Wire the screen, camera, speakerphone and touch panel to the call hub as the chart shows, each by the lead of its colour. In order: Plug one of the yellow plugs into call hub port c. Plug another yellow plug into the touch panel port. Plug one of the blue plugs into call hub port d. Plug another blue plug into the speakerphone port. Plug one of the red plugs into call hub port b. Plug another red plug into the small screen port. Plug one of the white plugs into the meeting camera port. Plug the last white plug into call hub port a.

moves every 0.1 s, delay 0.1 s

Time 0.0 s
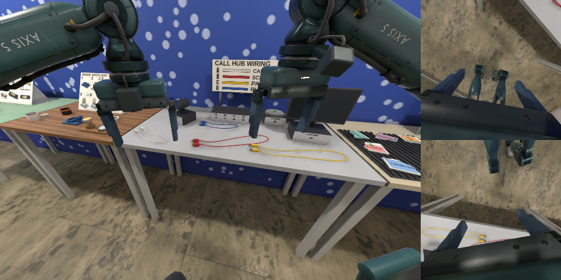C532 R538538319502600502402502480110e604518300 L467544317501600500598499520110e406515282

hold
R500498500 L500498500
R500492500e500492500 L500492500e500492500
R500484500e500483500 L500483500e500483500
R500477500e500477500 L500476500e500477500
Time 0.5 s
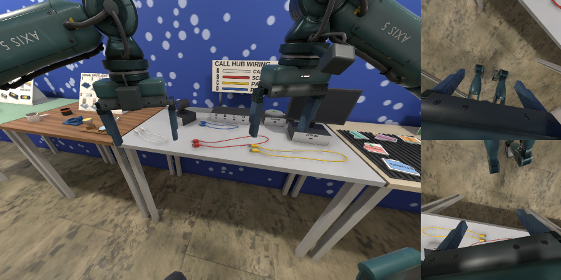C532 R538538319502600502402502480110e604519300 L467543317501600500598499520110e406516281

R500473500e499476500 L500473500e501475500
R500473500e499476500 L500474500e501476500
R500476500e499477500 L500476500e501477500
R500479500e500479500 L500480500e500479500
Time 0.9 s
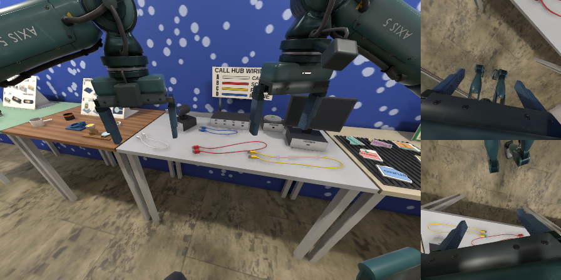C532 R538537319501600502402502480110e603518300 L467542317501600500598499520110e406515282

R500481500e500480500 L500481500e500480500
R500481500e500480500 L500481500e500481500
R500481500e500481500 L500481500e500481500
R500485500e501483500 L500485500e499483500
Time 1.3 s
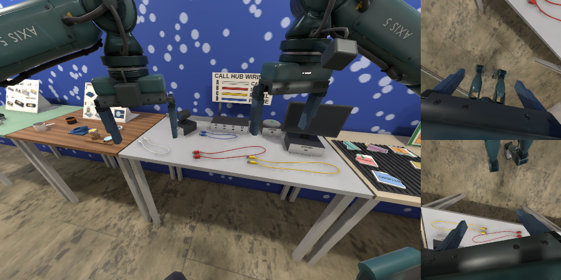C532 R538537319502600502402502480110e603518300 L467542317501600500598499520110e406515281

R500492500e502488500 L500492500e498488500
hold
hold
hold
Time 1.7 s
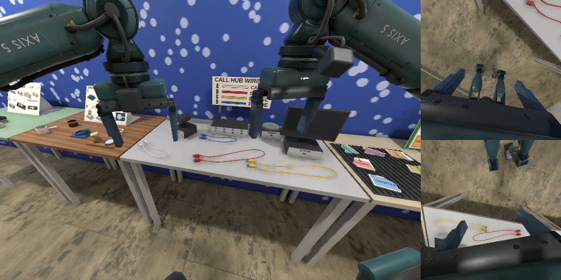C532 R538539319502600502402502480110e604518300 L467544317501600500598499520110e406515282

hold
hold
B504501498
B512503492
B522506485
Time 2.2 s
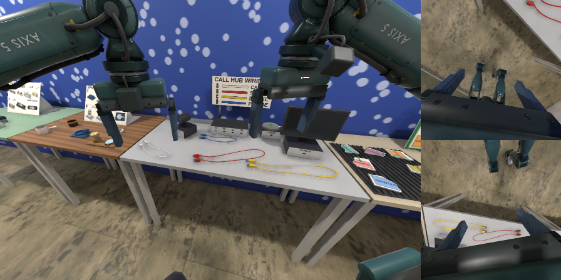C532 R538538319502600502402502480110e604518300 L467543317501600500598499520110e406515282

B532508479
B541510473
B549512468
B555513463
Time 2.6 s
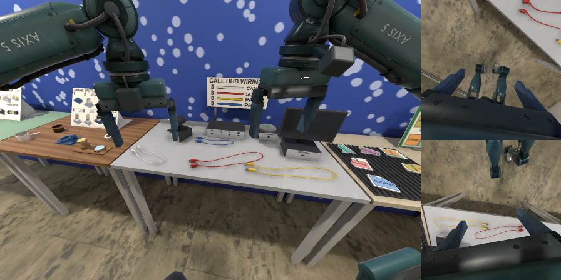C532 R538538319502600502402502480110e604518300 L467543317501600500598499520110e406515282

B561514460
B565514457
B568515455
B568515454
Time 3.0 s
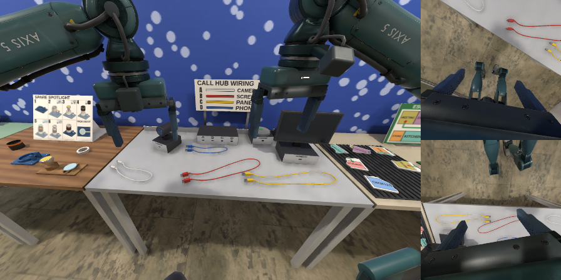C532 R538538319502600502402502480110e604518300 L467543317501600500598499520110e406515282

B567515455
B565515457
B562514459
B556513463
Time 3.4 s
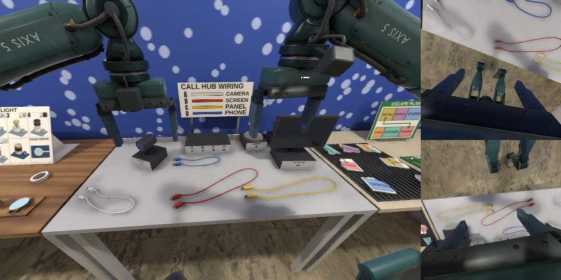C532 R538538319502600502402502480110e604518300 L467544317501600500598499520110e406515282

B549512467
B542510472
B533508478
B524506484
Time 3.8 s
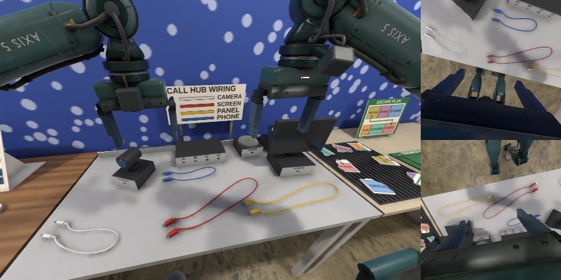C532 R538538319502600502402502480110e604518300 L467544317501600500598499520110e406515281

B513504491
hold
hold
hold
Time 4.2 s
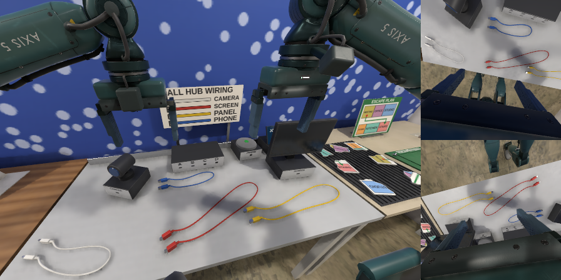C532 R538538319502600502402502480110e604518300 L467544317501600500598499520110e406514281

hold
hold
R503500501500504500460 L506504500500496500460e502495499
R508501501500508500460e507497493 L512509501500492499460e506491499
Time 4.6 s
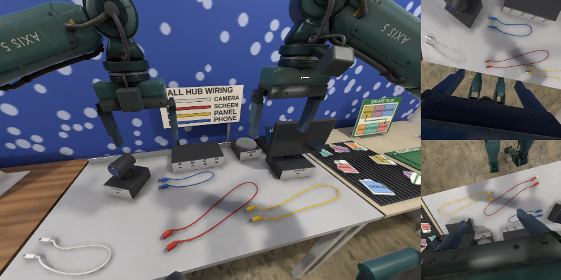C532 R538538319502600502402502480110e604518300 L467544317501600500598499520110e406515281

R512502503500512500460e511495488 L519515502499488499460
R515502504500515500460e512495486 L523519503499484498460
R516502505500517500460e512496485 L526522503499482498460
R517502505500518500460e512496485 L526523503499482498460
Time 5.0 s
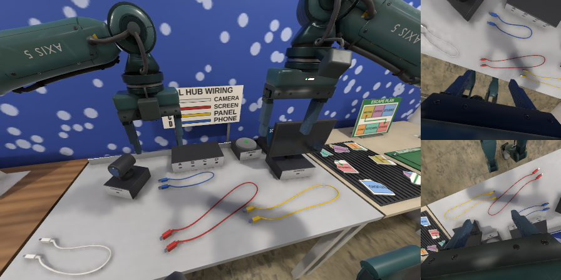C532 R543539320502600501400502496082e608517296 L474549318503600499593497536078e409513283

R517502505500518500460e512497486 L526523503499482498460
R517503505500518500460 L526522503499482498461
R518503504500517500500 L526523502499482498500
R518503504500517500500 L526523503499482498500
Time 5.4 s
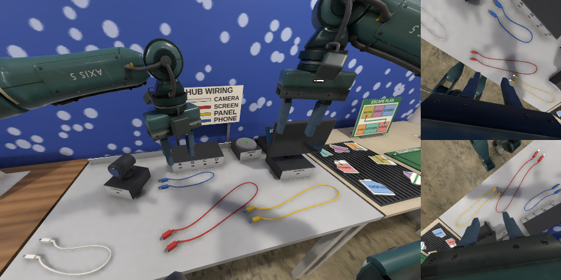C532 R550540323502600501403502522046e612516290 L485559319506600499580496559042e416515287

R517503504500517500500 L526522503499482498500
R517503504500518500500 L526522503500482498500
R517503504500518499500 L526523502500482497500
R517503504500517499500 L526522502499482497500
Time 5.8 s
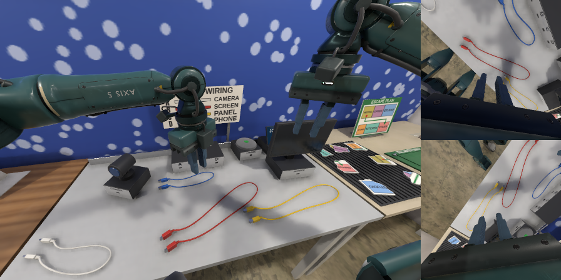C532 R558542324502600500411502546024e616519287 L496569321508600499562495579021e423518291

R516503504501517500500 L525522503499482498500
R517503504501517500500e508504490 L525523504499482498500
R518503504500518500500 L526523504499482498500
R517502504500518500500 L526522503499482498500
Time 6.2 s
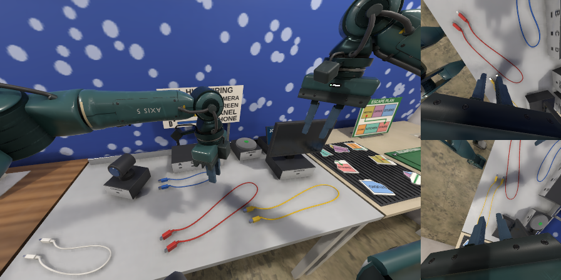C532 R566543326502600500426502567024e619522284 L507578322511599501539495592021e431522294

R517502504500517500500 L526522504499482498500
R518503504500517500500e506502491 L526522504500482498500
R518503504500517500500 L526522503500482498500
R517503504500517500500 L526522503499482498500
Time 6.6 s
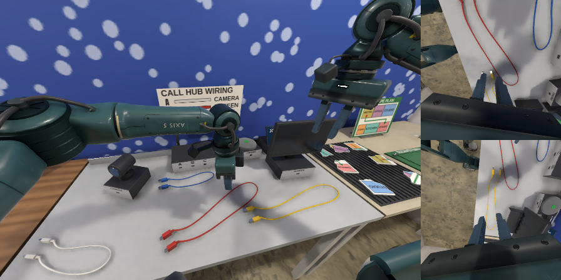C532 R574544328502600499446502584024e622523280 L518588324514599502513496599021e441526297

R517503504500518500500e504502492 L526524502499482498500
R517503504500518500500 L526526502499482498500
R517502503500517500500e504500492 L525530503500482498500
R516503504500517499500 L523534504500484498500
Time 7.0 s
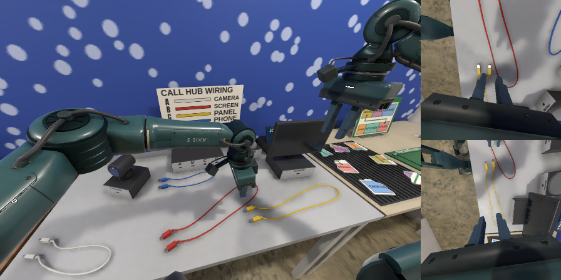C532 R581545329501600499469502595024e624524277 L529598325515599505486498599021e451531297

R514502505500515499500 L515536503500489498500
R512503504500513500500 L507535502500495499500
R509502502500510500500e502501495 L502527501
R506502501500506500500 L501518500
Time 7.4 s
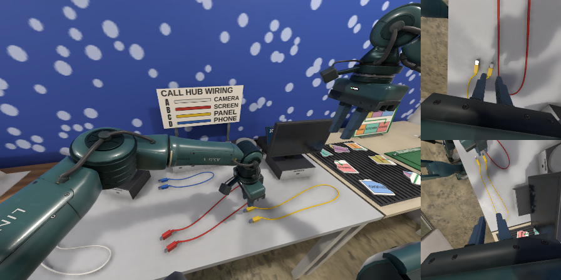C532 R588546331501600498491502600024e626526275 L536613326516598507469498595021e459540297

R503500501500503500500 L500509501
hold
hold
hold
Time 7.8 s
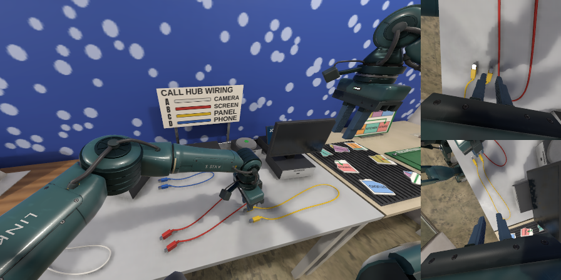C532 R590546331501600498498502600024e626525274 L536617327516598507470498595021e460543297

hold
L499502499
L499505498
L499509498
L499511498
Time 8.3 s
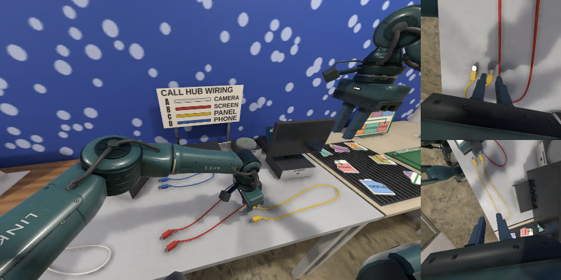C532 R590546331501600498497502600024e626525274 L536619326516598507470498595021e459543297

L499511499
L500510499
L501507500
L501505500
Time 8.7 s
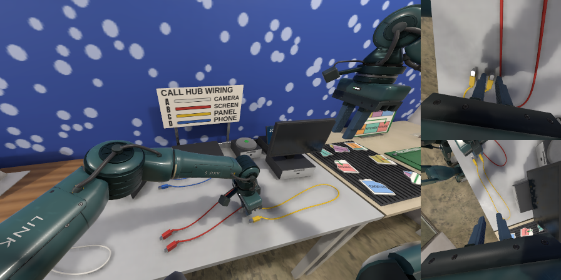C532 R590546331501600498497502600024e626525274 L536623326516598507470498595021e460545297

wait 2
L500500500
hold
L500500500500500500479
hold
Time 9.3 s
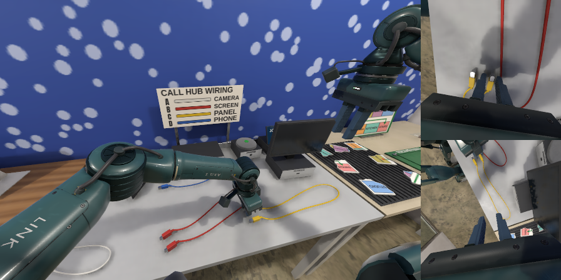C532 R590546331501600498497502600024e626525274 L536624326516598507470498595021e460546297

hold
hold
hold
hold
R494502500500503502500 L499489500
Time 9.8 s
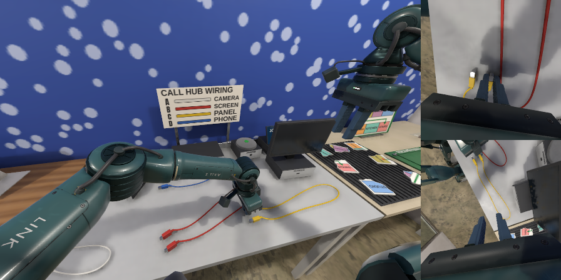C532 R590546331501600498497502600024e626525274 L536624326516598507470498595011e460546297

R486504500499506504500 L498478500500500499500
R477507500498510507500 L494471503504504498500
R471509500498512509500 L489471506508508498500
R469512500498514511500 L485477508510511497500
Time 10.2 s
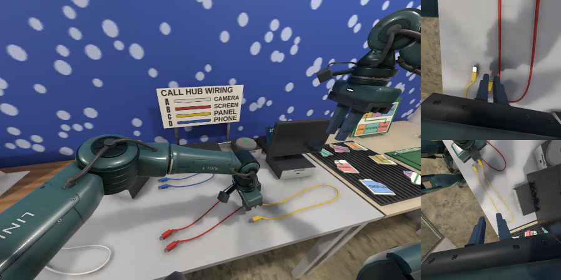C532 R584548331496600497506504600024e625525275 L535617326518598509472496596011e457541298

R469512500497514511500 L484485508511513496500
R469512501497514511500 L483490509512513496500
R468511502498514511500 L483491509512513496500
R469511501498514511500e500500500 L483492509512513496500
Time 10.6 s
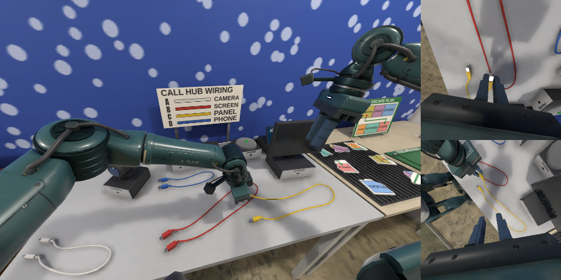C532 R571553331480598495525510596024e625526276 L528609329525594521488481598011e445534298

R469510500497514511500 L483493509512513496500
R469510500497513510500 L484494509512513496500
R469511501498513510500 L484494508512513496500
R469510501498514511500 L484493509512513496500
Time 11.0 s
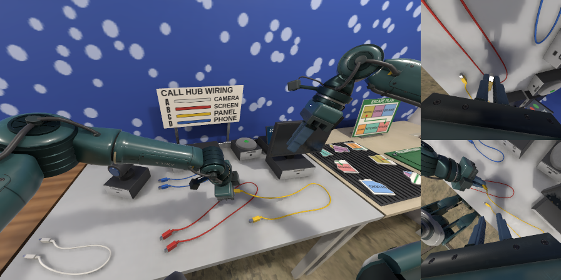C532 R558558331464593497542518589024e625527277 L521606333536588531505465593011e433532297

R469509500498514511500 L484492509512513496500
R470510501498514511500 L483492508512513497500
R470511502498514511500 L483492507512513497500
R470511501497514511500 L483491507512513496500
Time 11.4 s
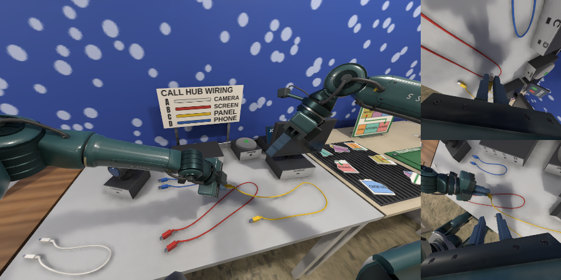C532 R545563331451587503555528578024e625528278 L514603336547579538520448583011e422532294

R469510501497514510500e497497504 L483492507512513496500
R467511501498514510500 L483493507512513496500
R465513502498514511500 L483493507512513496500
R463519504498512510500 L484492508512513496500e484491490
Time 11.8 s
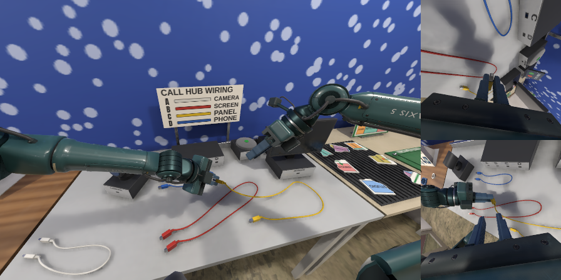C532 R531567331440579511565540564024e624527280 L507599339559569542531433567011e411532290

R462525507498511508500 L485493507511513496500
R462530509499507506500e478496530 L484493507512513496500
R465532510500504503500 L483493507512512496500e516459496
R471529509 L485492507511511497500
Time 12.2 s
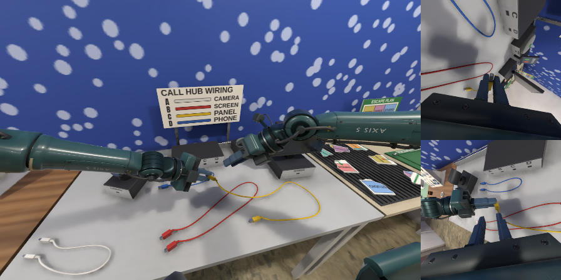C532 R515578333433572519569550553024e617525289 L500597341571558540538421548011e408524287

R476525507 L488495503508510497500
R483519506500500500500e483504518 L491496502506507498500
R489513504 L494497501504505498500e493504498
R494506502
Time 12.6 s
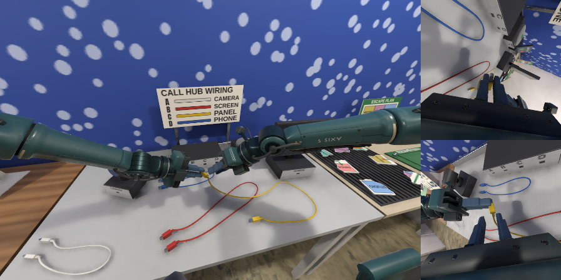C532 R504588336433571520569551552024e607524300 L494594343579550537540414532011e411516286

L499500499501501500500
hold
L501500500
hold
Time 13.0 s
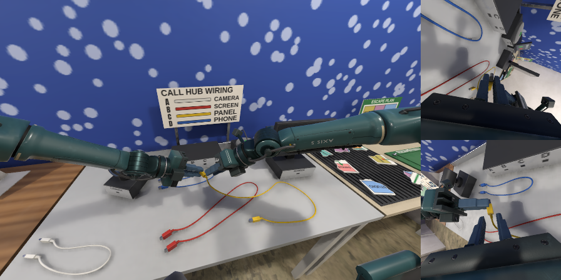C532 R503590337432571520569551552024e605525302 L493594343580549536540413528011e409518285

hold
hold
R498502501500500501500
R496505503
R493508504499500501500
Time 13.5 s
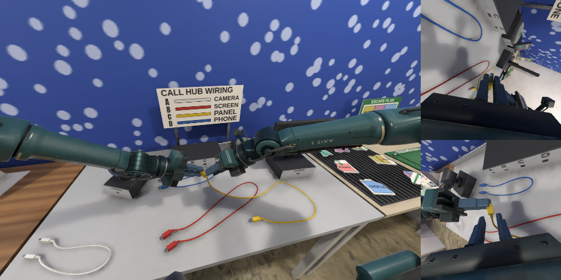C532 R503590337432571520569551552024e605525302 L494594344580549536540413529011e410517285

R491509504
R490509504
R491508503
R494506502
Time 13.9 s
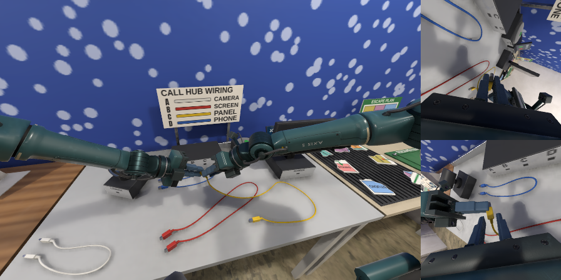C532 R499594339431570519568552551024e601526305 L494594344580549536540413529011e410517285

R496504501
R498503501
hold
R500500500
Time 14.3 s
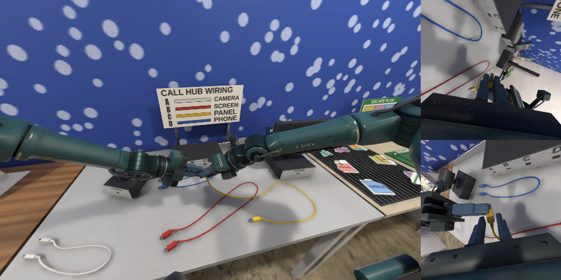C532 R497596339431570519568552551024e599527307 L494594344580549536540413529011e410517285

hold
hold
hold
R500500500500500500476
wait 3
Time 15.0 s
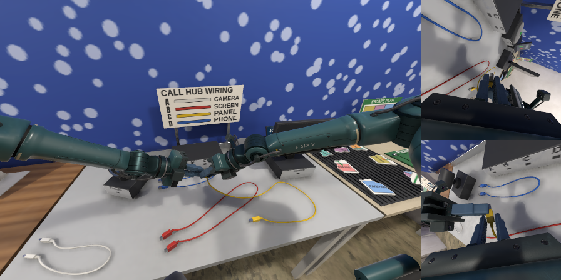C532 R497596339431570519568552551015e599527307 L494594344580549536540413529011e410517285

hold
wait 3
L500500500500500500514
L500500500500500500510
hold
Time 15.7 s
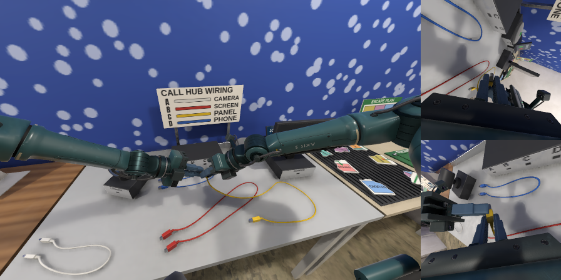C532 R497596339431570519568552551013e599527307 L494594344580549536540413529013e410517285

hold
hold
hold
L491494496
L482488491500499500500e483491486
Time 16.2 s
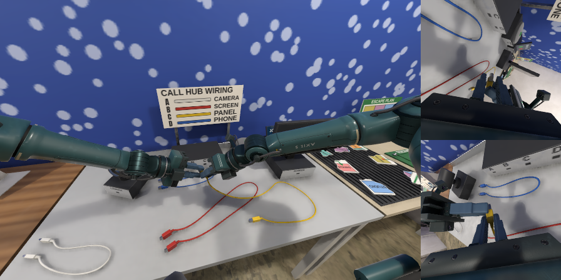C532 R497596339431570519568552551013e599527307 L493594343580549536540413529021e410517285

L475484486497496501500
L474484482493492502500e481479475
L479488482490489503500
L486494484488488503500
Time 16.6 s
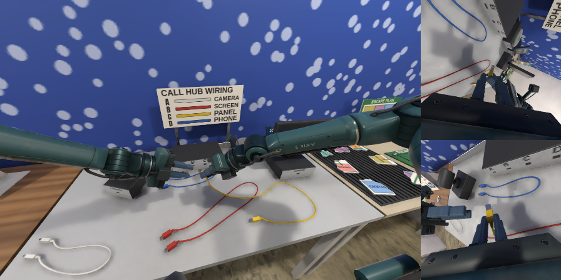C532 R497596339431570519568552551013e599527307 L483587337576552539539416537021e402511277

R501502502501502499500e500502501 L491498487487488504500
R502505505501503497500 L494499488488487504500
R501508507502504495500e496506504 L496500489489488504500e508483493
R501509508502504494500 L496501490490490503500e508487494
